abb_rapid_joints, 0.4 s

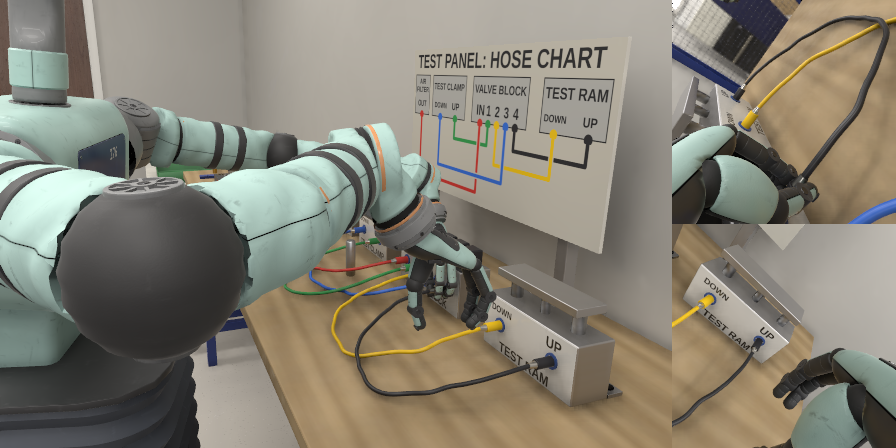R joints 75 69 -61 119 84 -89 92, 503 -190 143, 0 0 -100, 100 8 0, 44, tips 13 11 104, 20 68 105, 6 68 105. L joints 72 45 -62 73 116 -64 -27, 586 113 45, 9 2 -100, -24 97 0, 0, tips 26 -34 103, 20 -46 106, 5 -47 105. Torso joints 258. Base. Camera 334 -733 411, 9 96 -27, 100 -9 0
T_ROB_R: MoveAbsJ [75.3,68.9,-61.1,118.8,84.5,-88.5,91.8], vmax, fine, tool0;
T_ROB_R: g_MoveTo 43.7;
T_ROB_R: Set_thumb [12.6,11.5,104.3];
T_ROB_R: Set_index [20.1,67.7,105.3];
T_ROB_R: Set_middle [5.5,67.9,105.4];
T_ROB_L: MoveAbsJ [71.9,45.0,-62.1,72.9,116.2,-64.4,-27.1], vmax, fine, tool0;
T_ROB_L: g_MoveTo 0.0;
T_ROB_L: Set_thumb [26.3,-34.2,102.5];
T_ROB_L: Set_index [20.1,-46.0,105.8];
T_ROB_L: Set_middle [5.4,-46.8,105.3];
Set_torso [258.3];
Set_base [0.0,0.0,0.0];

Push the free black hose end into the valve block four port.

T_ROB_R: MoveAbsJ [75.2,68.8,-61.1,118.7,84.4,-88.5,91.8], vmax, fine, tool0;
T_ROB_R: g_MoveTo 43.8;
T_ROB_R: Set_thumb [13.0,11.5,104.3];
T_ROB_R: Set_middle [5.6,68.1,105.5];
T_ROB_L: MoveAbsJ [71.9,46.0,-62.2,74.8,115.1,-63.7,-25.5], vmax, fine, tool0;
T_ROB_L: Set_thumb [15.6,-53.8,94.3];
T_ROB_L: Set_index [16.5,-32.2,100.2];
T_ROB_L: Set_middle [4.4,-35.7,99.2];
Set_base [0.4,0.0,0.0];
